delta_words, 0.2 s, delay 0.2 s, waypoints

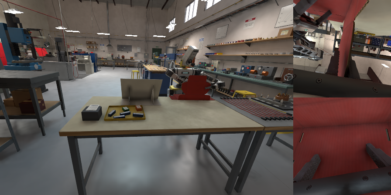R 577 467 1489, 22 68 -70, -95 0 -30, 110. L 718 330 1416, -97 22 -11, 10 -6 -99, 15. Base. Camera 485, 1 32 95, 100 -5 0

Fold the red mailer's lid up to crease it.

R left 3 down 13 away 2 tipaway 2 tipleft 1 L right 15 down 16 near 77 tipaway 31 ccw 14 tipleft 6 open 40 B500500500
